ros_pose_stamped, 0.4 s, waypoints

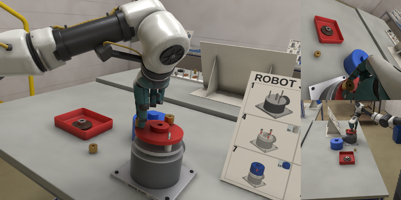R 496 -587 153, 0 0 -100, 70 71 0, 9, tips 15 29 124, 15 64 125, 6 44 68, -10 40 60, -21 40 54. Base. Camera 80 -902 387, 77 54 -33, 60 -80 8
pose: {position: {x: 0.4958, y: -0.5867, z: 0.1525}, orientation: {x: -0.380, y: -0.925, z: -0.002, w: 0.001}}
gripper: {position: 0.0094}
thumb: {thumb_x: 0.0154, thumb_y: 0.0293, thumb_z: 0.1239}
index: {index_x: 0.0151, index_y: 0.0637, index_z: 0.1251}
middle: {middle_x: 0.0065, middle_y: 0.0436, middle_z: 0.0675}
ring: {ring_x: -0.0096, ring_y: 0.0398, ring_z: 0.0597}
little: {little_x: -0.0210, little_y: 0.0396, little_z: 0.0541}
base: {forward: 0.0000, left: 0.0000, turn_left: 0.000}

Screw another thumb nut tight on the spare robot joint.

pose: {position: {x: 0.4939, y: -0.5871, z: 0.1531}, orientation: {x: -0.520, y: -0.854, z: 0.000, w: 0.001}}
gripper: {position: 0.0000}
thumb: {thumb_x: 0.0163, thumb_y: 0.0405, thumb_z: 0.1209}
index: {index_x: 0.0171, index_y: 0.0505, index_z: 0.1212}
middle: {middle_x: 0.0065, middle_y: 0.0436, middle_z: 0.0636}
ring: {ring_x: -0.0097, ring_y: 0.0404, ring_z: 0.0579}
little: {little_x: -0.0211, little_y: 0.0409, little_z: 0.0514}
base: {forward: -0.0001, left: 0.0000, turn_left: 0.000}
